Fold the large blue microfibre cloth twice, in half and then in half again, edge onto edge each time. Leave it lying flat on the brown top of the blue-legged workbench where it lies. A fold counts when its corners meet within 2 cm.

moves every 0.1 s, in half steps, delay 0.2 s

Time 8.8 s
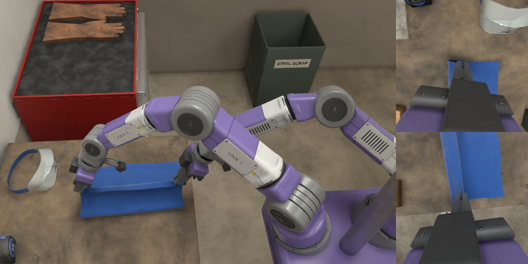C550 R495745413449586492485500599003e592663418 L420744404461592492503510599004e504652398

R495552554500500510500 L491554554494502500500
R498542542500500508500 L494542540494502502500
R500530528500500504500 L496528526496500502500
R500520518500502502500 L496518516
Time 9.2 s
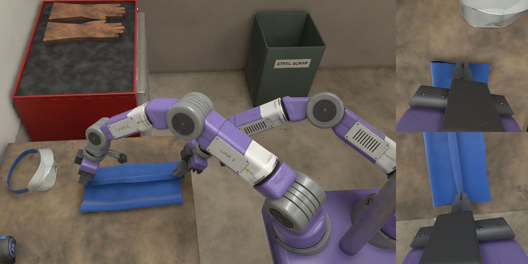C550 R493756426443582492485500599003e593676425 L418757417462591487504515599004e503666407

R498508508 L498510508498500500500
R500502502500500500500
R502500500
hold
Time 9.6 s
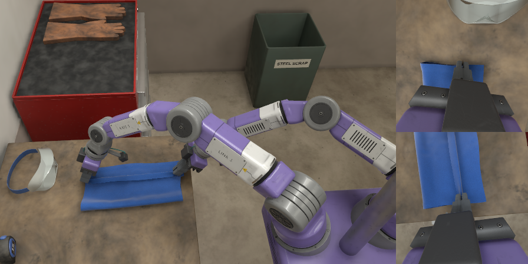C550 R493760430442581492486500599003e594679426 L418760420461591485503517598004e503670409

R500500502 L498500504
R498500514 L496500516
R496500528 L494500530
R498500530 L494502530
